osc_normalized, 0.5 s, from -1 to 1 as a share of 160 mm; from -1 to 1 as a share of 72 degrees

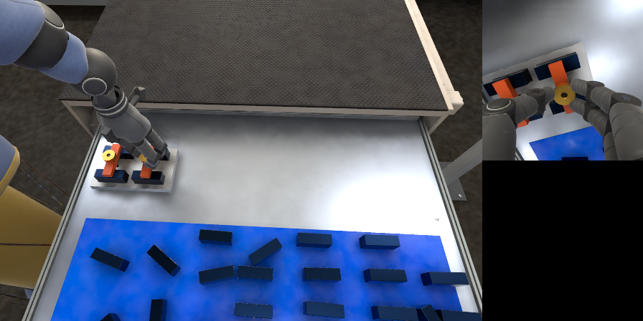R 526 205 85, 0 1 -100, 97 -23 0, 20, tips 0 -22 177, 15 20 178, -15 21 177. Base. Camera 848 -98 670, -12 49 -86, 98 20 -3

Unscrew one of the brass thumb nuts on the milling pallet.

[0.004, 0.002, 0.003, -0.001, -0.003, 0.320, 0.59, 0.000, -0.134, 0.033, 0.000, 0.109, 0.024, 0.000, 0.091, 0.018, 0.000, 0.000, 0.000]
